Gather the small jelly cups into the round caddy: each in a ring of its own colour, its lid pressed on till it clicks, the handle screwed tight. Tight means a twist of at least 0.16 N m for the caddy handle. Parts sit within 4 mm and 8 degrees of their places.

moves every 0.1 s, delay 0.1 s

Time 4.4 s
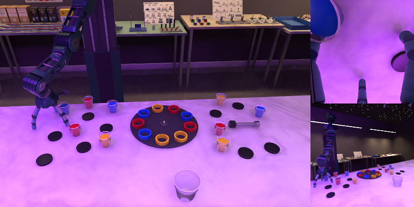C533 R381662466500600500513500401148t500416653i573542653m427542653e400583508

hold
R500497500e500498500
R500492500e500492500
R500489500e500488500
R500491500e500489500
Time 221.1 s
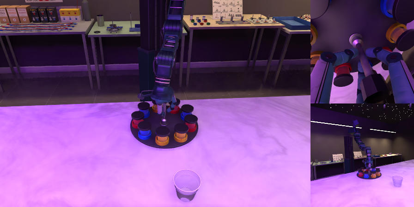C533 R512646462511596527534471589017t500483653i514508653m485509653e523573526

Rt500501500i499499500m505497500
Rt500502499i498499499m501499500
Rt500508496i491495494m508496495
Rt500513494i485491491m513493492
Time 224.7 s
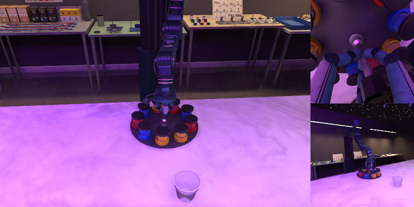C533 R512647462501596529499471596009t500487652i511506653m489506652e523573526

hold
R500499501500498501500t500511494i485491491m514492491
R500499501500496501500t500504498i495497497m505497497
R501499501501493501500t500499500i501500500m499500500
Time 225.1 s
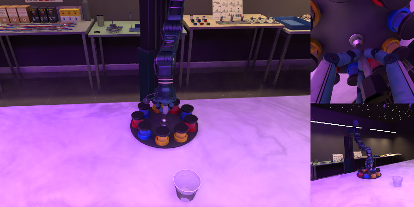C533 R512647462500596529498471596009t500487652i511506653m489506652e523573526

R501499501501486500500t500499500i501501500
R501500501500469500500t500499500i501501500m499501500
R502500502500454500500t500498500i501501500m498501500
R502500502500446500500t500496499i504502499m496502499
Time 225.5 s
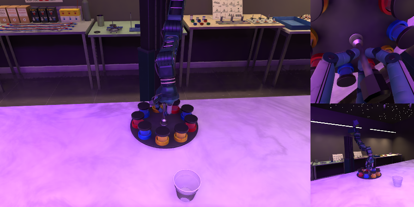C533 R512647462490596527466471589014t500485653i513508653m487507652e524573526

R501500502500445500500t500496499m497502500
R501500502500445500500t500497500
R501500502501445500500
R500499502500444500500
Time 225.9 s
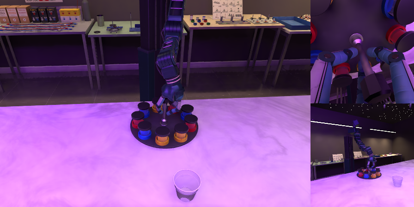C533 R513647463472595508408470527022t500481652i517510652m484509652e524574527

R500499502500444500500
R499500503501445500500
R499499502501445500500
R499500502500445500500
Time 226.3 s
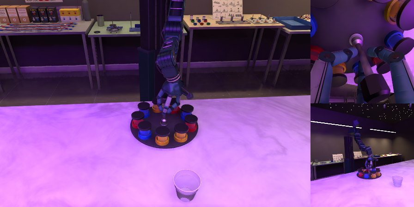C533 R512646463475596485418470450022t500480653i517510652m484509652e524575527

R499500502500445500500
R498500502501445500500
R498500501501445500500
R499500500500445500500
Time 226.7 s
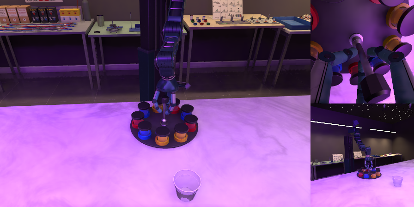C533 R512647463492596472471471409022t500480653i517510652m484509652e524575527

R499499500500444501500
R499499499500444501500
R499500499500445500500
R499500499500445500500
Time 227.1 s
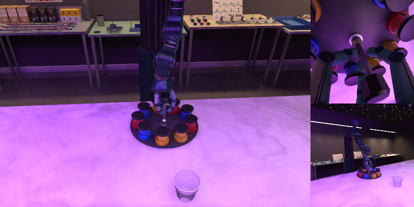C533 R512646463515596475548471417022t500480653i517510652m484509652e523575527

R499500498500445501500
R499500498500445501500
R500500498500444500500
R500500498500445500500
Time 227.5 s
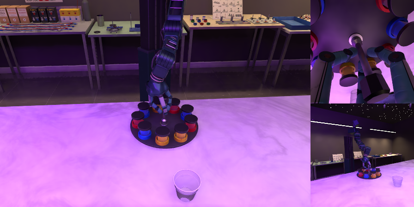C533 R512646463530595497595470489022t500480653i517510652m484509652e523573526

R501500498499445501500
R501500498499445500500
R501500498500445500500
R501499498500445500500
